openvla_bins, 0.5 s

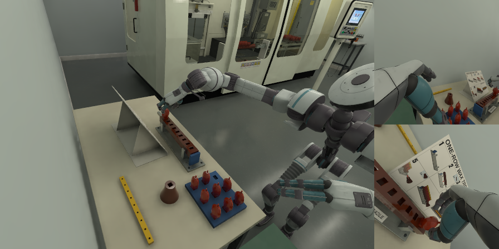R -111 -96 1139, -34 43 84, -84 25 -47, 53, tips 21 21 153, 33 95 154, 9 95 154. L 324 186 565, -55 15 82, 83 21 52, 119, tips 21 14 152, 30 -130 154, 6 -130 154. Base. Camera 769, 9 -81 -58

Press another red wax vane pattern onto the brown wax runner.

176 151 67 134 78 92 110 128 128 128 128 127 128 128 128 128 128 128 128 128 128 128 255 128 128 128 128 128 128 128 128 128 128 128 128
